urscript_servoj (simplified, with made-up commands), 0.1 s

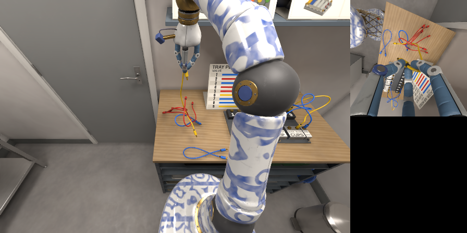R joints 8 20 36 57 -14 102 33, 504 111 449, 7 -1 -100, 98 -19 7, 9, tips 0 -16 149, 11 8 149, -7 4 147. Torso joints 593. Base. Head 0 50. Camera 17 151 733, 64 0 -77, 0 -100 0
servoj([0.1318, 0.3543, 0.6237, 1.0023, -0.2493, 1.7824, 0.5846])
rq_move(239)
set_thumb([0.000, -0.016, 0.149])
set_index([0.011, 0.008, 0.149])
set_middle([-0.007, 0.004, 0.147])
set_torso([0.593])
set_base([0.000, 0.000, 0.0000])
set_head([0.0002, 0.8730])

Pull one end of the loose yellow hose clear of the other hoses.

servoj([0.1573, 0.3591, 0.6677, 1.0008, -0.2654, 1.7871, 0.5935])
rq_move(255)
set_thumb([0.000, -0.013, 0.148])
set_index([0.006, 0.005, 0.147])
set_middle([-0.004, 0.000, 0.144])
